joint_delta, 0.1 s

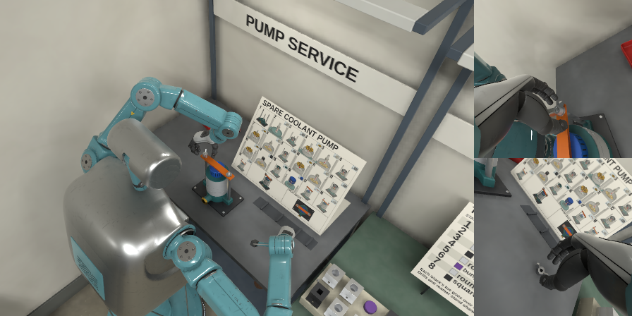R joints 123 101 -116 137 -112 54 -155, 409 -348 51, 0 0 -100, 95 30 0, 36, tips 15 22 124, 24 73 125, 6 72 125. L joints 154 -8 -130 85 148 -102 173, 424 65 210, 0 0 -100, 42 -91 0, 45, tips 15 -16 124, 24 -77 126, 6 -77 126. Torso joints 201. Base. Camera -157 -635 1240, 48 44 -76, 70 -71 3

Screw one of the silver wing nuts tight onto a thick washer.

R500500500500500500500499t500501500i500500500 L500500501501499500499496t500497500i500503500m500503500
